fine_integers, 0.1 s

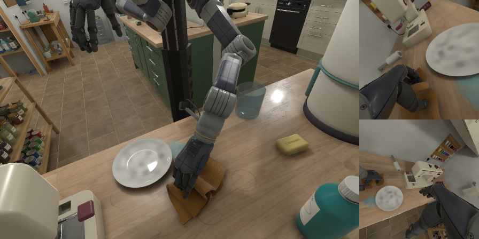R 517 62 366, 0 0 -100, 100 0 0, 96, tips 15 -12 123, 21 106 124, 4 106 125, -13 107 122, -28 104 102. L 653 307 21, 2 -1 -100, -90 43 -2, 47, tips 15 -11 124, 21 -71 126, 4 -75 125, -12 -70 122, -28 -104 102. Camera 917 421 487, -70 -31 -65, -33 94 -10
51697,6193,36590,22215,22208,-37,9600,1492,-1202,12307,2112,10563,12425,394,10632,12533,-1256,10667,12163,-2815,10435,10223,65324,30676,2058,-16646,26483,-302,4663,1459,-1137,12392,2065,-7082,12565,413,-7518,12500,-1243,-7039,12188,-2819,-10406,10241

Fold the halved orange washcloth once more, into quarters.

51749,6222,36562,22216,22209,-24,9600,1492,-1200,12307,2113,10562,12425,393,10631,12533,-1256,10666,12164,-2815,10434,10224,65222,30657,1566,-16669,26524,-272,3002,1497,-1608,12392,2065,-6483,12517,413,-7124,12549,-1244,-6442,12187,-2808,-10422,10242
